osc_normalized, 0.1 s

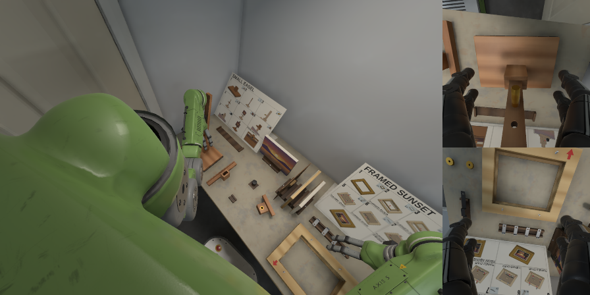R 375 -263 210, 0 0 -100, 0 100 0, 126, tips 18 -74 147, 18 74 147, -18 74 147, -18 -74 147. L 424 502 139, -5 0 -100, 11 99 -1, 125, tips 19 71 147, 18 -70 147, -18 -70 147, -18 70 147. Base. Head 42 55. Camera 87 49 853, 42 38 -82, 66 -75 0

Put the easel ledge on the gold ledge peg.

[0.000, 0.000, 0.000, 0.000, 0.000, 0.000, -1.00, 0.000, 0.000, 0.000, 0.000, 0.000, 0.000, 0.000, 0.000, 0.000, 0.000, 0.000, 0.000, -0.002, 0.000, 0.001, 0.000, 0.000, 0.000, -1.00, 0.000, 0.000, 0.000, 0.000, 0.000, 0.000, 0.000, 0.000, 0.000, 0.000, 0.000, 0.000, 0.000, 0.000, 0.000, 0.000, 0.000]
